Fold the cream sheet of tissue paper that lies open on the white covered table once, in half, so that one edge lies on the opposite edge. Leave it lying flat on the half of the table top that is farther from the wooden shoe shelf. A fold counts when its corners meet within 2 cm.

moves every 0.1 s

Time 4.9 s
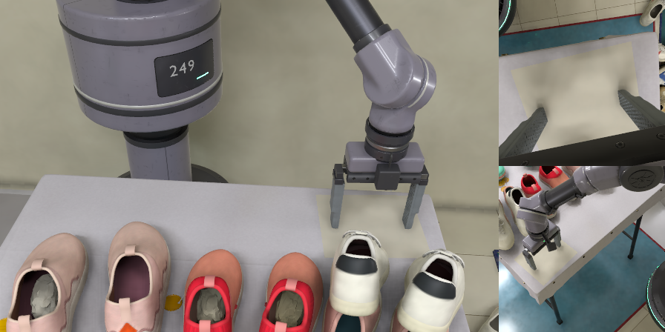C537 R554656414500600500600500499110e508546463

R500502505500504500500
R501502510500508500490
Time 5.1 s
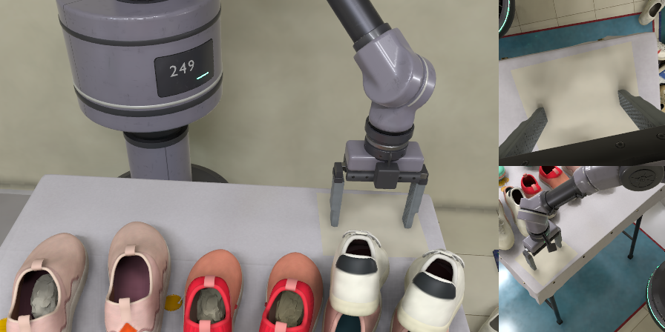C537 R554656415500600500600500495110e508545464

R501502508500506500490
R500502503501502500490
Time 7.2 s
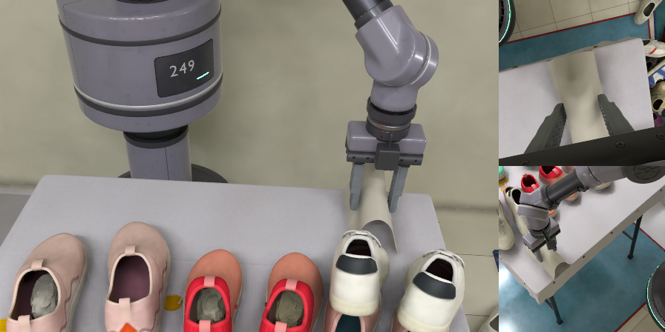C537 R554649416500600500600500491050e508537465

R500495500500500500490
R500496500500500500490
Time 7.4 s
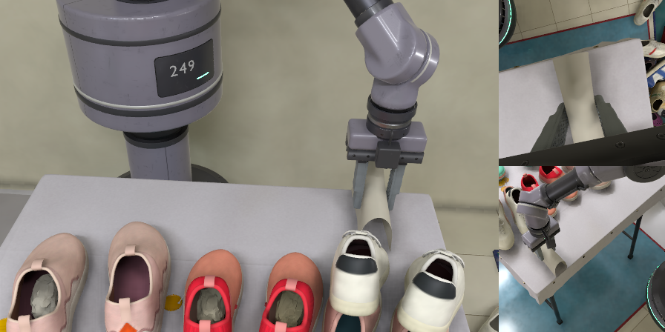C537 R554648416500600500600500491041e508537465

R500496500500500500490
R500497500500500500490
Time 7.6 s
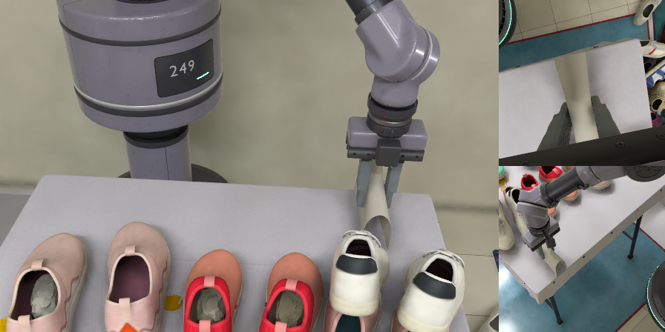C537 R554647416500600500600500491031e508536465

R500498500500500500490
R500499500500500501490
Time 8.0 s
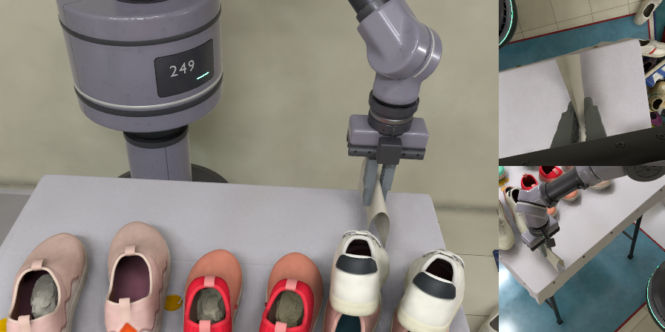C537 R554646416500600500600500491011e508536466

R500500500500500500495
hold
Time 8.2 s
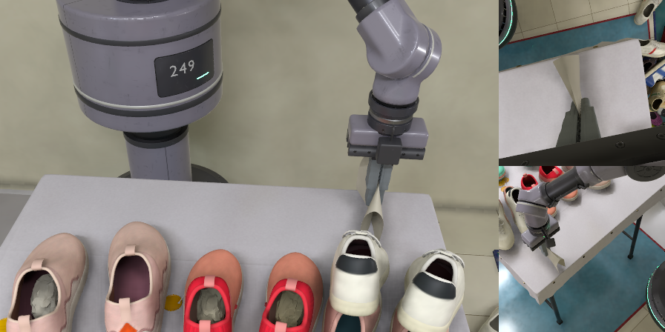C537 R554646416500600500600500491002e508536466

hold
hold
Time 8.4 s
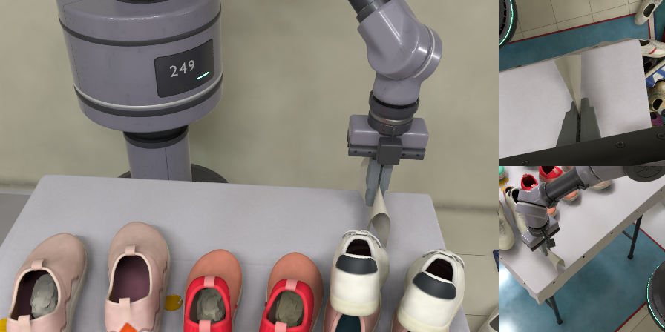C537 R554646416500600500600500491002e508536466

hold
R500500500500500499500
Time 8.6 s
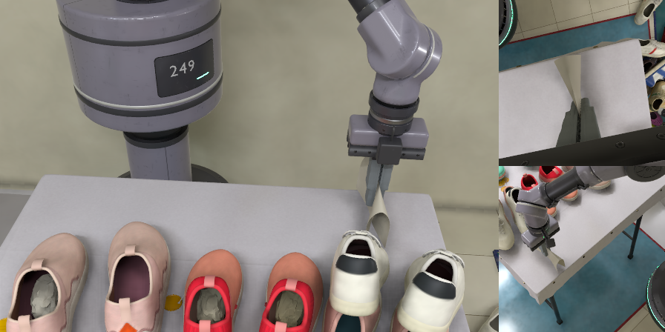C537 R554646416500600500600500491002e508536466

R498498500500500495500
R495497500499500490500
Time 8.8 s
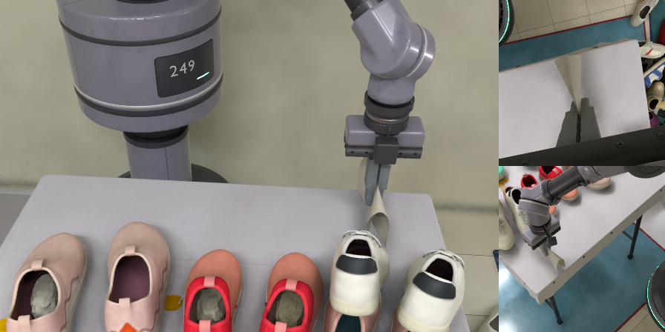C537 R554646416505600500600495491002e507534465

R492497500499500485500
R491498501499500482500
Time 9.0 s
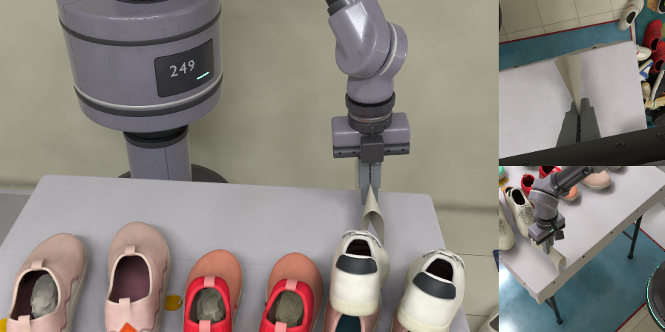C537 R552645417517599499598483492002e503528464

R488499500499500481500
R486499499498500480500
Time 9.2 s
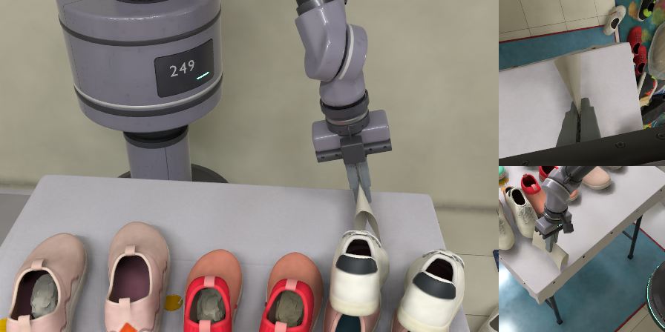C537 R549645417531595498595469492002e498523463

R485500499498500480500
R485502499499500481500
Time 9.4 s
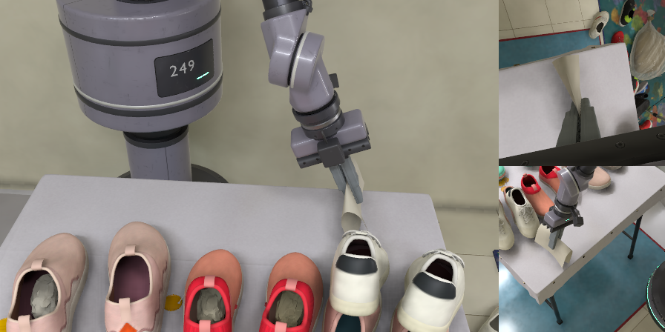C537 R546645417544590496590456492002e492520461

R486504499499500481500
R487505498498500480500
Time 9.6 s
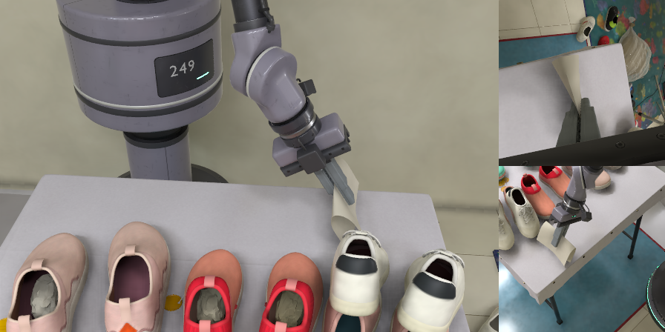C537 R543647417555583496583444493002e487521457

R488506498498500480500
R490508498498500480500
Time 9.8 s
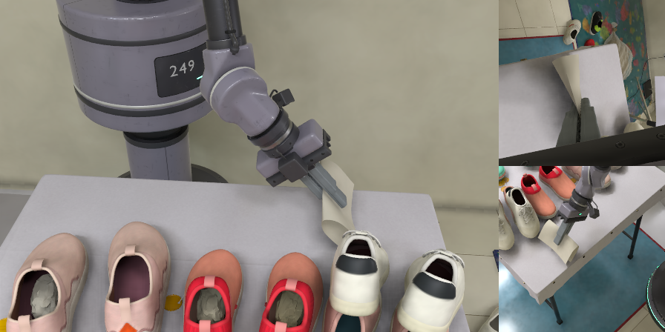C537 R540648416567574494574433494002e482524453

R492509499498500482500
R493509499499500485500
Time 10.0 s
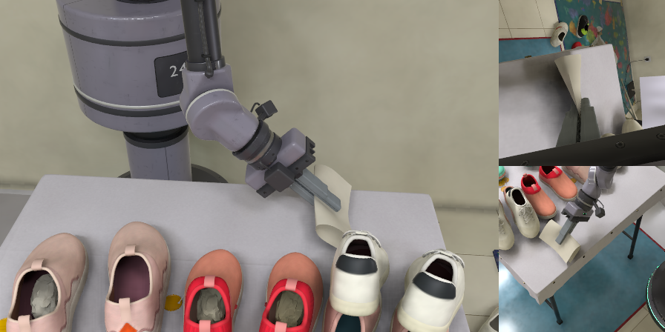C537 R538650416575566494565425495002e478530449

R494508499499500489500
R494506500499501493511
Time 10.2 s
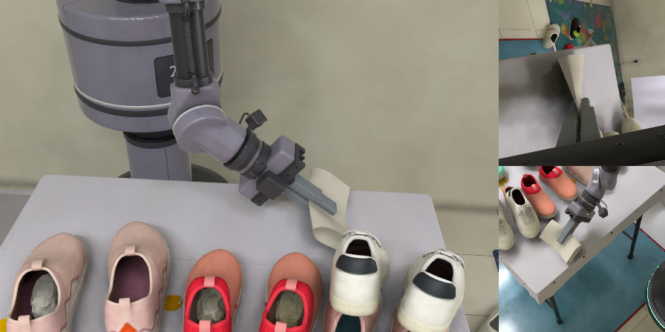C537 R537652416579560493560420495002e475535447

hold
R499501501500500499500
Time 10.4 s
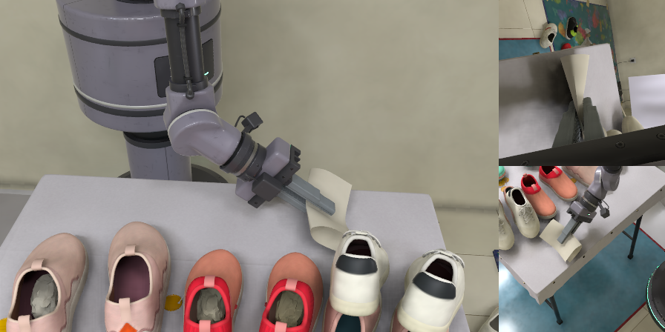C537 R536652416580559492559419495013e474536446

hold
R500500500500500501509
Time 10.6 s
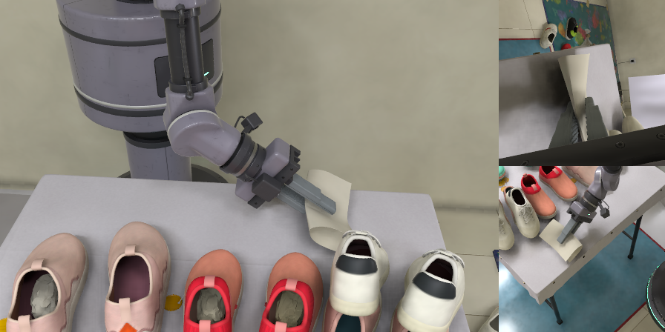C537 R536652416580559492559419495021e474536446

R496498501501500506500
R493498501502499513516
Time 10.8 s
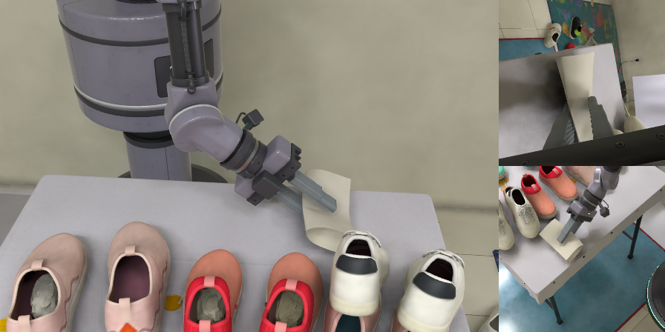C537 R535651416577564493563423494030e475534447

R491497501502499517500
R488499502502500519518
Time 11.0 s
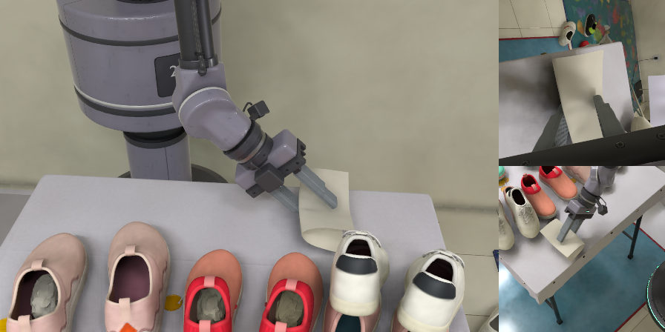C537 R534651416568573495573432493046e476529449

R489498501501500519500
R487500502502500519513
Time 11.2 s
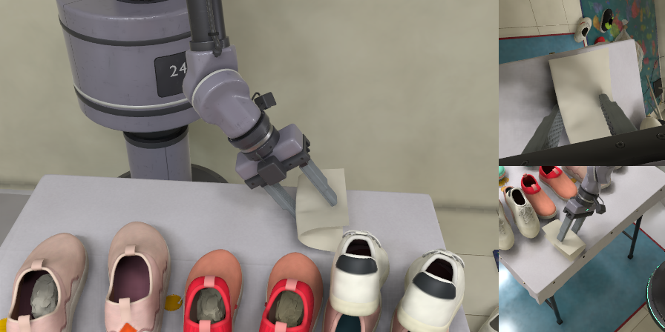C537 R531650417557582496582443493063e479524452

R487497501502500519500
R486497501501500519500
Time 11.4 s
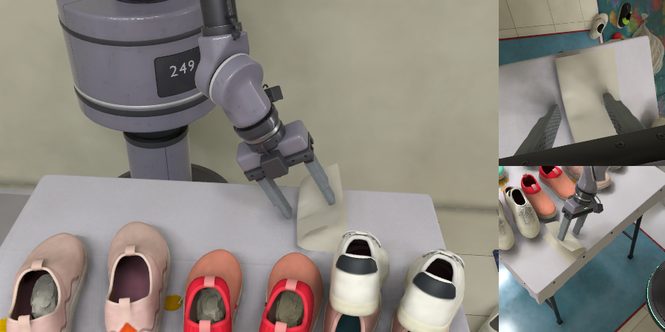C537 R528650417545589497589455492066e481520455

R486493501501500519500
R487490501502500519492
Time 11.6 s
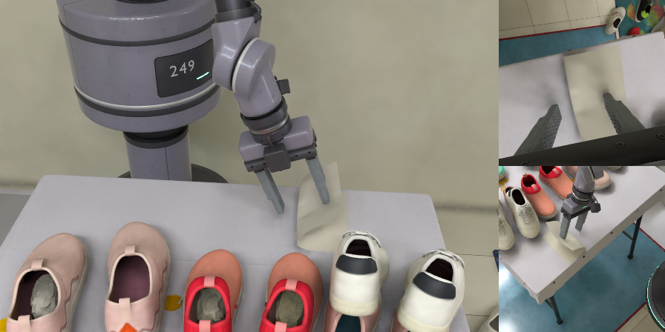C537 R525648417533594498594467492066e483517457

R488489501502500519500
R489489501501500520474
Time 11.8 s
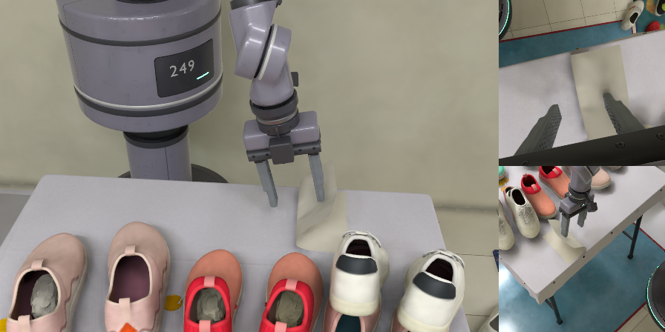C537 R522646418520598499598480492058e485515460

R484491501501500519500
R480493501501497517500
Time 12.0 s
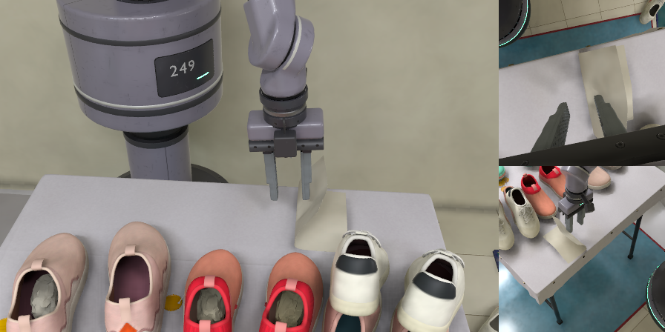C537 R519644418507600499599493492040e488514462

R485496500500479511500
R495499500499459505516
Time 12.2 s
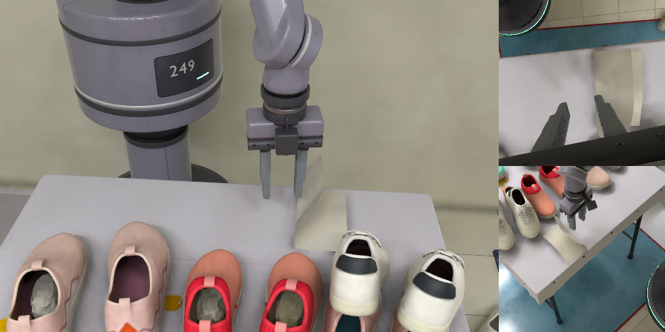C537 R516643418501600500599499513040e489514462

R499501501500449502500
R500500501500448501540
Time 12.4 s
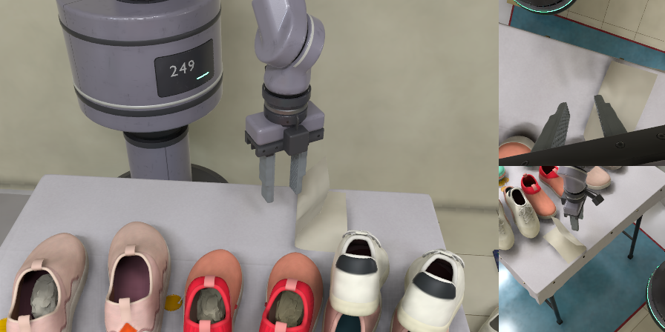C537 R516643418501600500586500551040e489514462

R500500500500449501540
R500500500500449501540
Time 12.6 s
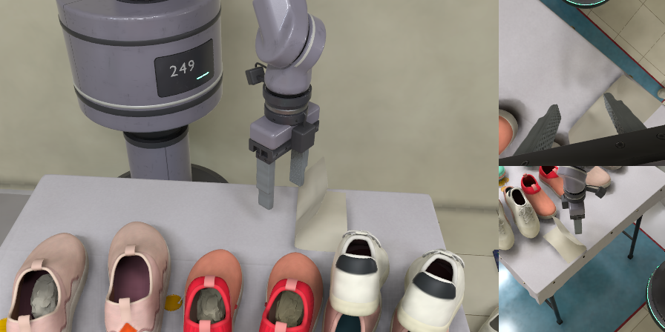C537 R516643418500600500561500580078e489514462

R500500500500448500536
R501499500500452500500
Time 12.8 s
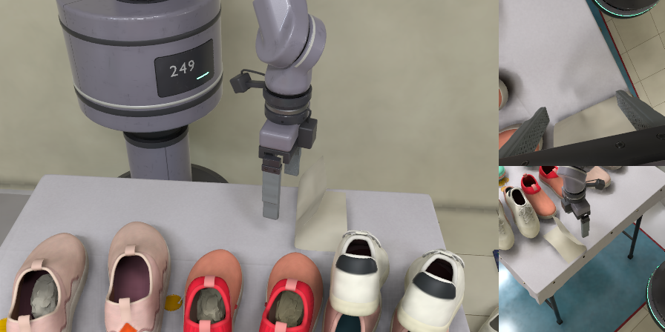C537 R516643418500600500526500597104e489514462

R510497499500471500500
R519495498500490500500
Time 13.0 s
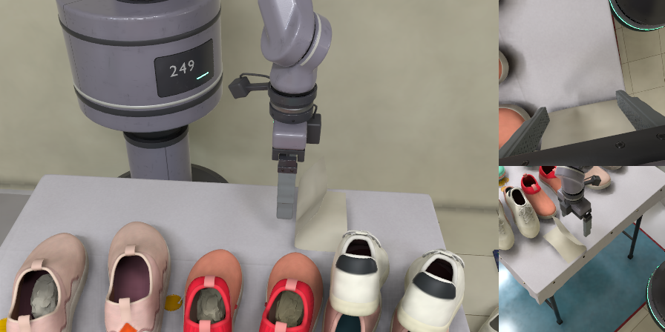C537 R519642418500600500509500600104e490515463

R514497499
R505499500
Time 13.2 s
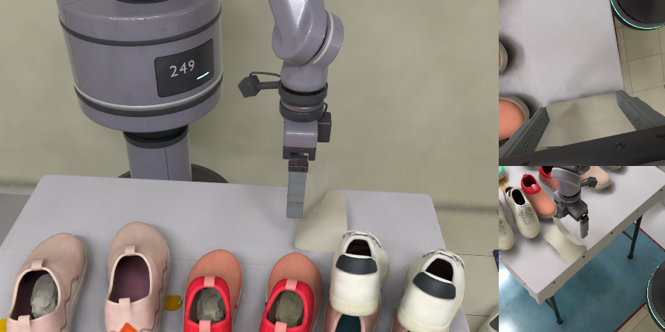C537 R522642417500600500508500600104e492515463

hold
R500500500
R501501499
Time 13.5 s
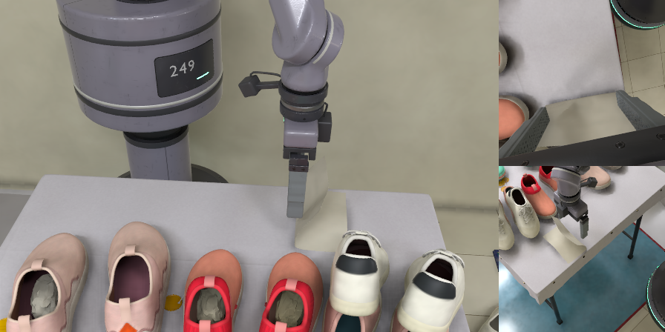C537 R522642417500600500509500600104e492515463

R508506496500501500500
R515511494500502500500
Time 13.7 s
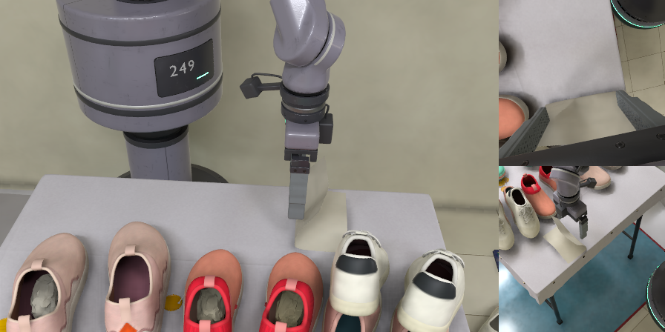C537 R523643417500600500509500600104e493517463

R516514494500502500500
R514515496
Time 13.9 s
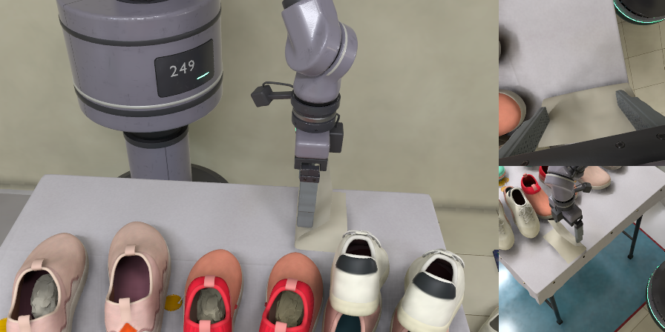C537 R527646416500600501511499599104e495521462

R513517498
R511518499
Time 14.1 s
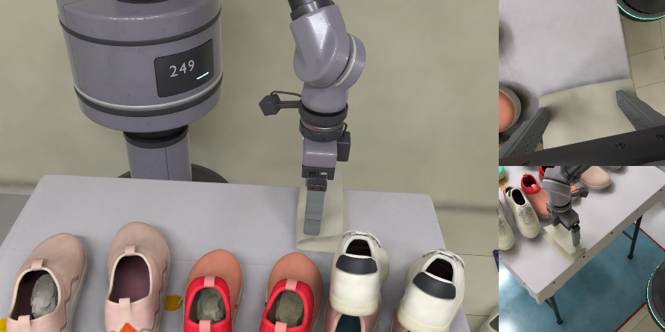C537 R530649415499600501511499599104e497525461

R507518499
R504516499
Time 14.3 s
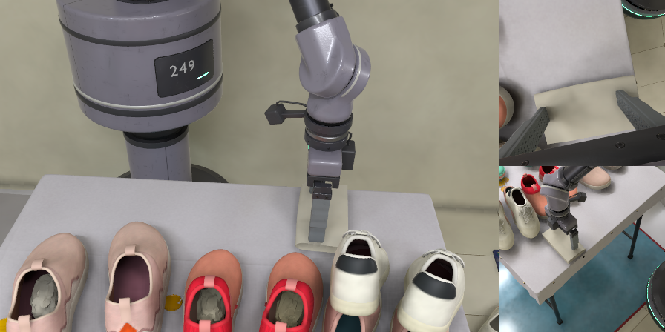C537 R531653415499600501511499599104e498529460

R502510500
R499502500
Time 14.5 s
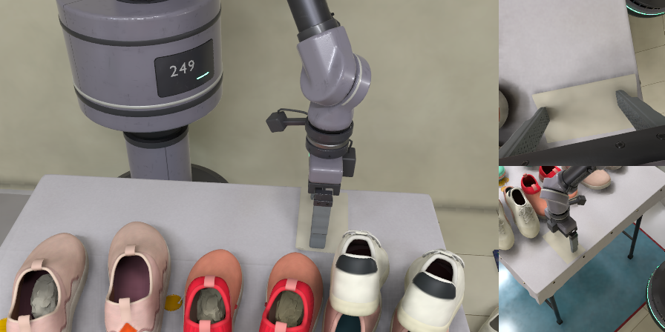C537 R532656415500600501511500599104e499531460

R494490501
R489482501
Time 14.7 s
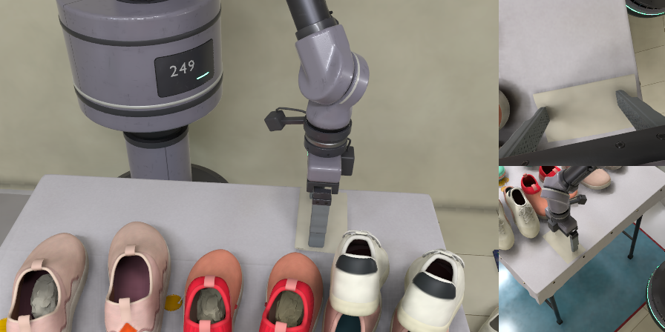C537 R531654415500600500511500599104e498529460

R485484502
R482493502
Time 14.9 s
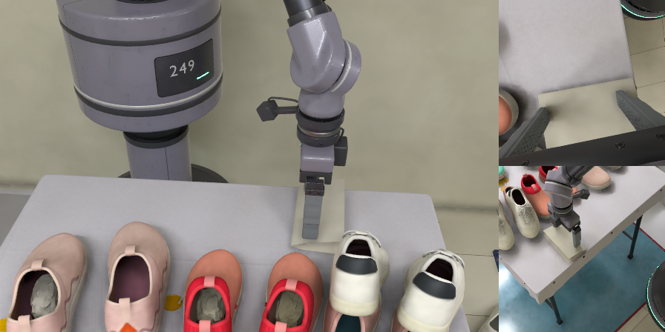C537 R527650415500600500511500599104e496525461

R487508502
R494518500
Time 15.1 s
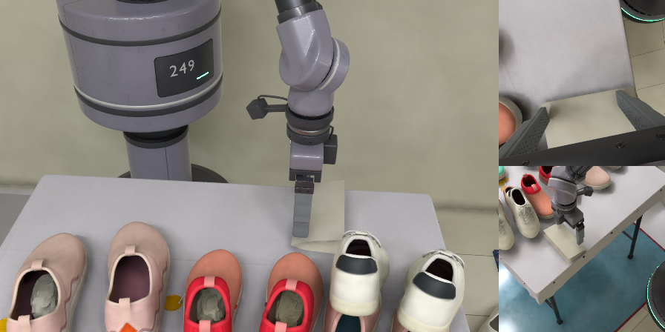C537 R524652416500600500511500599104e494524460

R499518500
R500511500
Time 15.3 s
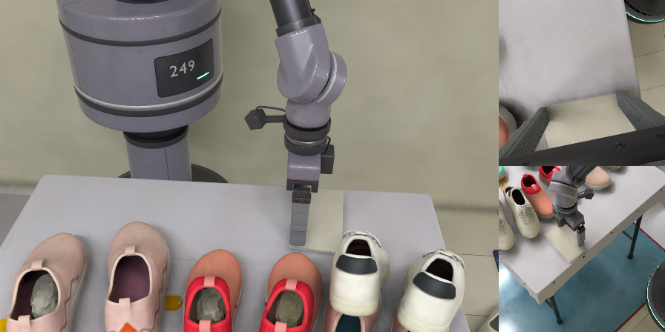C537 R524656416500600501511499599104e495527459

R501504500
R500501500
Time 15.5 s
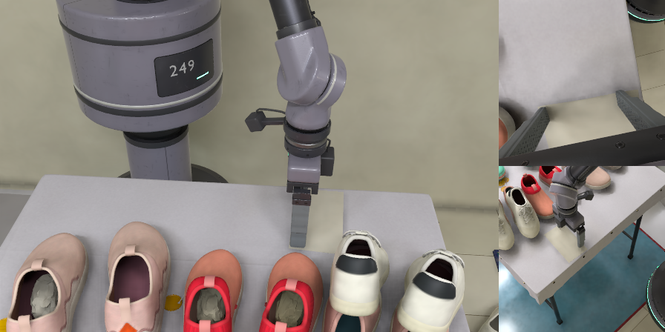C537 R524656416500600500511500599104e495528459

R498492500
R497484501
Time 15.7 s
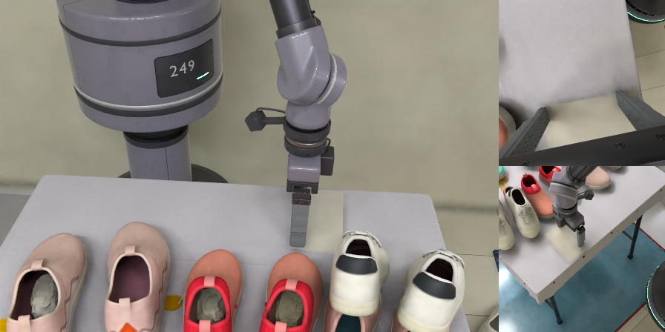C537 R524655416500600500511500599104e495526459

R497486501
R499495500
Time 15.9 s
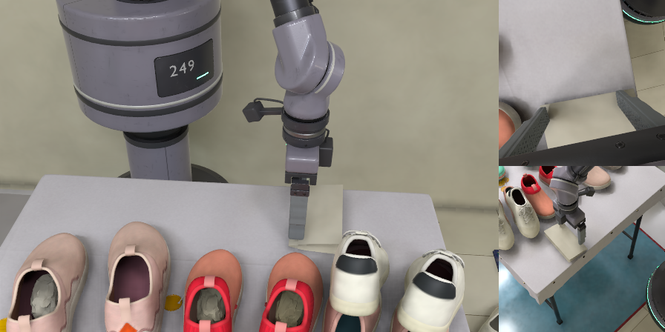C537 R523652416500600500511500599104e494524460

hold
R500500500500500500460
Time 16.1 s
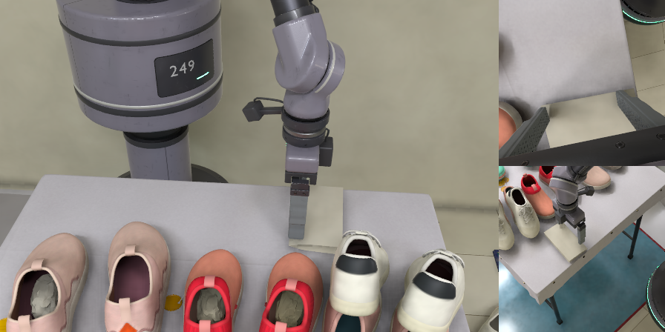C537 R523652416500600500511500599104e494524460

R500500500500500500460
R500500500500500500460
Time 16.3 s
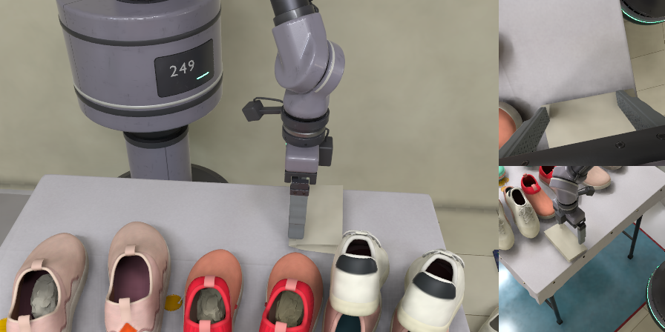C537 R523651416500600500511500599104e494524460

hold
R500500500500500500463
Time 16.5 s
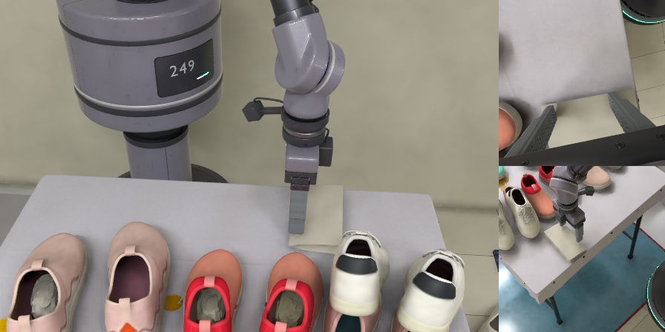C537 R523652416500600500511500599070e494524460

hold
hold
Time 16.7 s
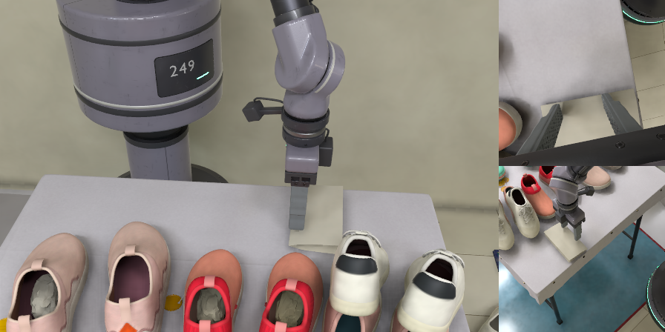C537 R523652416500600500511500599054e494524460

hold
R500501500
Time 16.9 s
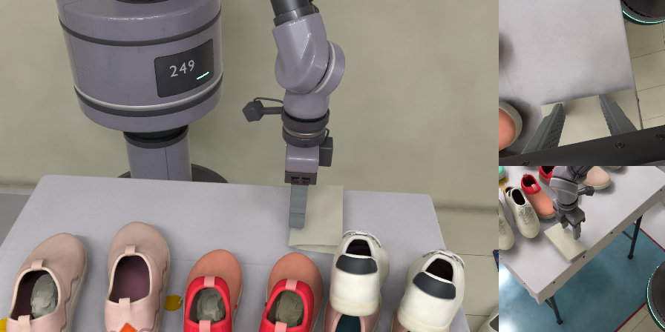C537 R523652416500600500511500599054e494524460

R500507500
R500513500
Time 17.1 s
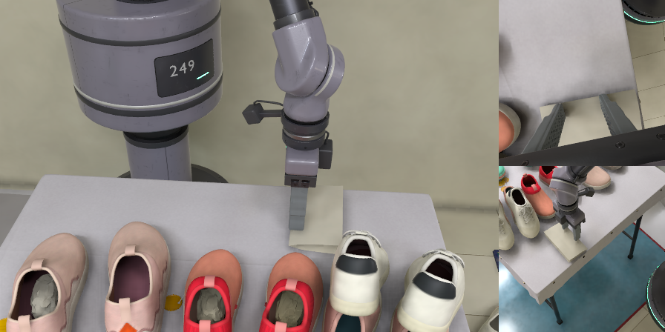C537 R523654416500600500511500599054e494525460

R501513500
R501509500
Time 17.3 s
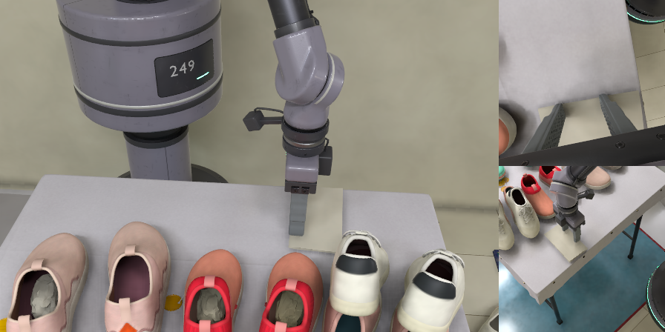C537 R523656416500600500511500599054e495527459

R501505500
R500501500
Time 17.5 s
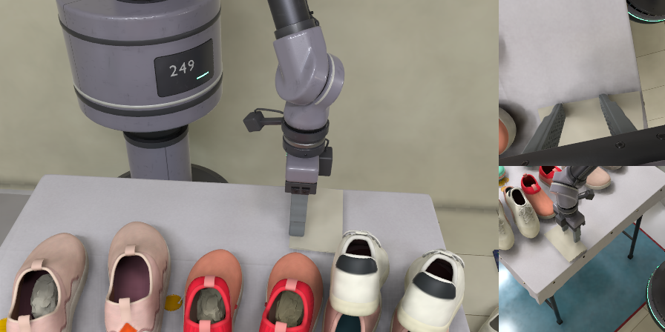C537 R523656416500600500511500599054e495527459

R498492501
R496481501500500500516
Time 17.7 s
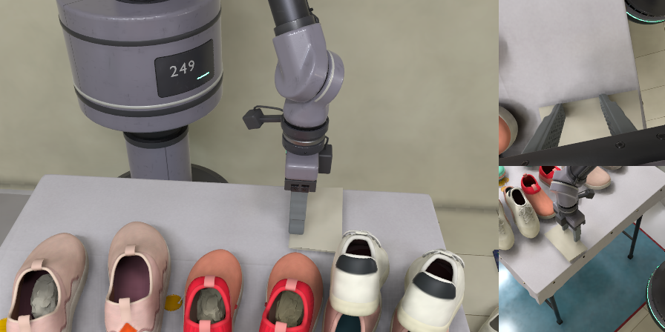C537 R523654416500600500511500599054e494526459

R497473501
R499470500500500500540
